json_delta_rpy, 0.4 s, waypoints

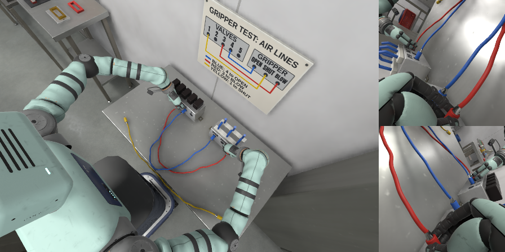R 534 -209 56, 21 2 -98, -8 100 0, 8, tips 14 28 104, 18 49 106, 4 48 105. L 535 140 57, 22 -1 -98, 2 100 -1, 7, tips 15 -28 104, 19 -48 106, 2 -48 105. Base. Camera 199 -226 882, 33 27 -91, 71 -71 5

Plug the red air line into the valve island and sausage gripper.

{"right": {"position": {"x": 3.5, "y": -0.4, "z": -0.7}, "rotation": {"roll": -0.1, "pitch": -0.1, "yaw": 0.0}, "grip": 0.00, "thumb": {"thumb_x": -1.4, "thumb_y": 31.9, "thumb_z": -17.0}, "index": {"index_x": -1.4, "index_y": -23.0, "index_z": -11.5}, "middle": {"middle_x": -0.1, "middle_y": -13.1, "middle_z": -6.9}}, "left": {"position": {"x": 7.9, "y": 2.4, "z": -1.6}, "rotation": {"roll": 0.2, "pitch": 0.0, "yaw": 0.3}, "grip": 0.00, "thumb": {"thumb_x": 3.2, "thumb_y": -32.7, "thumb_z": -16.8}, "index": {"index_x": -3.2, "index_y": 26.9, "index_z": -15.0}, "middle": {"middle_x": 1.6, "middle_y": 12.2, "middle_z": -5.5}}}
